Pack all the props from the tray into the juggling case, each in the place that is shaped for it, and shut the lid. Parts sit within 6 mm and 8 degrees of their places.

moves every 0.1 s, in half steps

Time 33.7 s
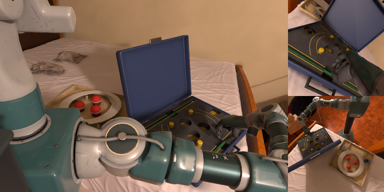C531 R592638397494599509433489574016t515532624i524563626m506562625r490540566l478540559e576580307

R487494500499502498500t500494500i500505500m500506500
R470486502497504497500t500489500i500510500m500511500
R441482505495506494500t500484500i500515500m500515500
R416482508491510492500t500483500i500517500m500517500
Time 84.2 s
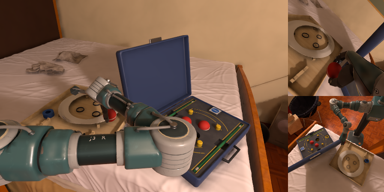C531 R471622410501600506516494599053t515511625i524579626m506579625r490543557l479541552e517571320

R600480451
R605484464
R613490476497500500500e490510422
R619494489
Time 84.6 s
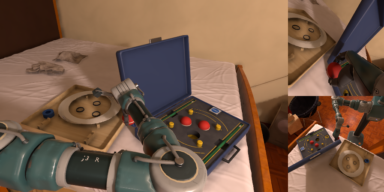C531 R493619404501600505515495599053t515511625i524579626m506579625r490543557l479541552e516572300

R622500500497500500500
R620504504497500500500
R616508510497500500500
R613512517497500500500
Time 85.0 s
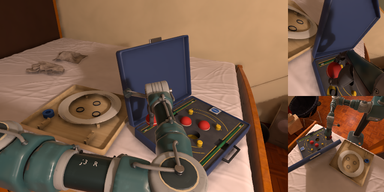C531 R518621405500600503515497599053t515511625i524579626m506579625r490543557l479541552e516572296

R613514523
R613516523499500498500
R612516521499498498500
R612518519497498500500
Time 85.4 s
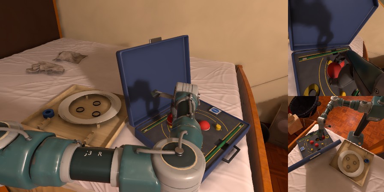C531 R541624410500600502514498599053t515511625i524579626m506579625r490543557l479541552e517571304

R608522514
R603528508497498497500
R585530502
R564528499e498500551
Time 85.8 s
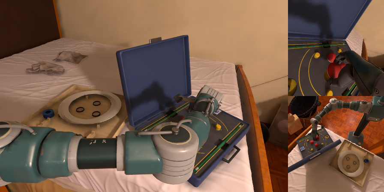C531 R561631411500600500513500599053t515511625i524579626m506579625r490543557l479541552e517572317

R536526496e498500535
R513522494t499508500m500497500e500502518
R501518494e499504508
Re501504507
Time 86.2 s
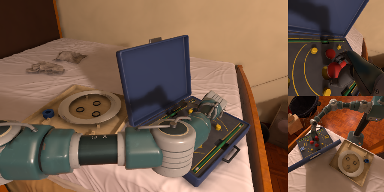C531 R565635411500600500513500599053t514511625i524579626m506579626r490543557l479541552e517572320

hold
hold
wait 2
R495498497
Rt501508499m500496499
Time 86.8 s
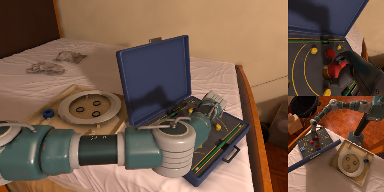C531 R565635411501600500513500599053t514511625i524579626m506579626r490543557l479541552e517572320

R495496497
R496496498
hold
hold
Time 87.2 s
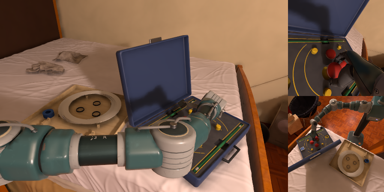C531 R564635411501600500513500599053t514511624i524579626m506579625r490543557l479541552e517572320

R497510497
R496524495
R495534497
R496532498
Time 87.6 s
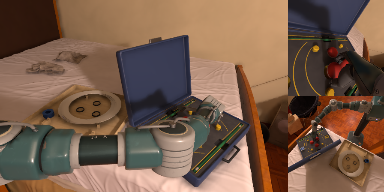C531 R564641411500600500513500599053t514511624i524579626m506579625r490543557l479541552e517573321

R496526498
R496516498
R496506498
R496500498
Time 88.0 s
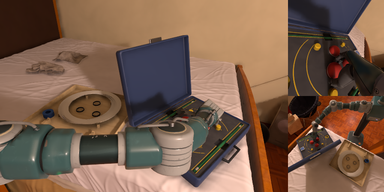C531 R564644411501600500513500599053t514511624i524579626m506579625r490543557l479541552e517573322

Rt502508499
hold
Rt501506500i499497500m500497500
R497494497t499502500i500499500m500499500
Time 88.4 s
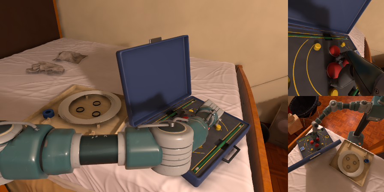C531 R564644411501600500513500599053t515511624i524579626m506579626r490543557l479541552e517573322

R497492497t499500500i500501500m500501500
R496490498t499499500i500501500m500501500
R496488498t500498500i500502500m500502500
R496474498t500497500i500503500m500503500
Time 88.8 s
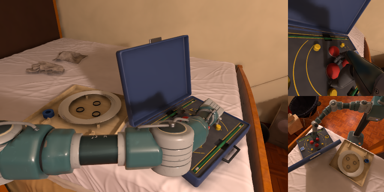C531 R564643411501600500513500599057t515509624i524581626m506581626r490543557l479541552e517573322

R490464498t500495500i500507500m500507500r500499502l500499501
R464464494t500497500l500498503
R433474488t500499500r500497504l501498503
R407480482500498500500r500497504l500499504
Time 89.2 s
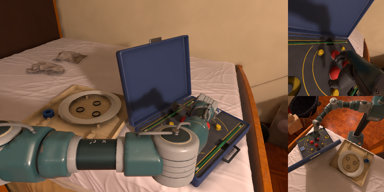C531 R556637410501600500513500599067t515506624i524587626m506587626r490540561l479539555e517572315

R392484480l500500503
R384488480498498501500r500500502l500501503
R382492481498498501500r500500502l501500502
R383490478500496503500
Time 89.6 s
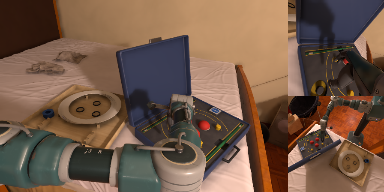C531 R533634406501600500512500599067t515506624i524587626m506587626r490539564l479539559e517570303

R384488477500494503500r500500502
R386490476498494501500r500501501
R386492478500492500500r500501501
R384494480498490501500r500501501
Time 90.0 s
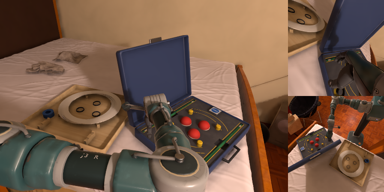C531 R510633402501600500507500600067t515506624i524587626m506587626r490540565l479539559e516569297

R385492484498488501500
R383494488498486501500
R384498492500484500500
R385498505500480500500
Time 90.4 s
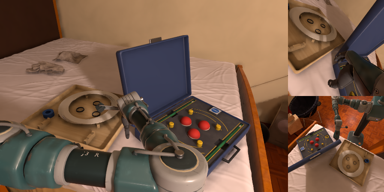C531 R486632400501600499497501600067t515506624i524587626m506587626r490540566l479539559e516568299

R387500521498476501500
R390504537498476501500
R396508548500478500500
R400508555501480502500
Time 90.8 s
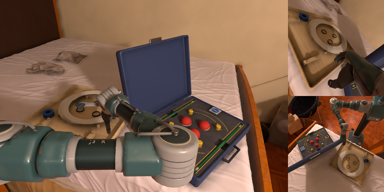C531 R465633408501600499481501598067t515506624i524587626m506587626r490540566l479539559e517572315

R403508558501482502500
R403508558500486500500
R400508555500488500500e471490615
R397506552502492499500e463468617
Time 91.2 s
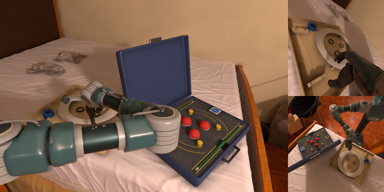C531 R445635420500600499471501596067t515506624i524587626m506587626r490540566l479539559e513575338

R399502551503494500500
R396508548501494502500
R398508549501494502500
R396508548
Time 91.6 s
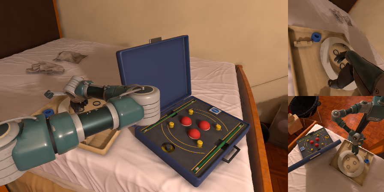C531 R425636431500600499467501594067t515506624i524587626m506587626r490540566l479539559e503573360

R394506547502496499500
R394506544e423504583
R395504546
R394504544503498500500
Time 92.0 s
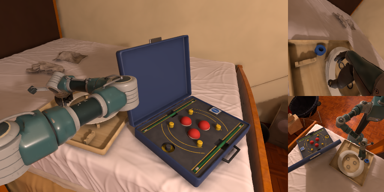C531 R403638441501600499466501594067t515506624i524587626m506587626r490540566l479539559e487574378

R393508540
R397508536e413510552
R406510531501500502500e418508542
R427512522
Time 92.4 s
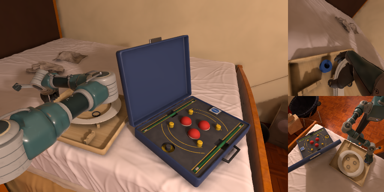C531 R383640448500600500465500594067t515506624i524587626m506587626r490540566l479539559e469577389

R449516514
R475516508
R491518502
R499514498
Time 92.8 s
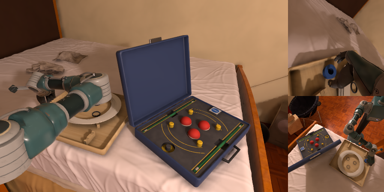C531 R379644450500600500465500594067t515506624i524587626m506587626r490540566l479539559e462579392

hold
hold
R499498498
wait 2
R500498500
R500500500
